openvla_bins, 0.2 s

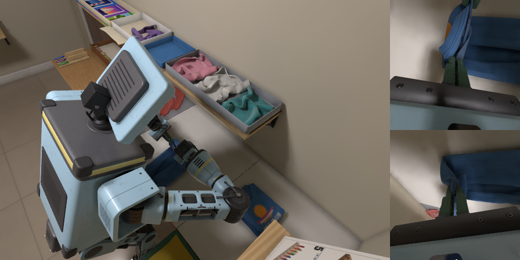R -49 129 1166, -1 21 98, -66 73 -16, 7. L -133 59 1221, 51 63 58, -66 72 -19, 3. Base. Camera 1831, 3 -66 -75

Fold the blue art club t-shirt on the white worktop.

127 129 127 128 128 128 18 127 128 127 128 128 128 0 128 128 128
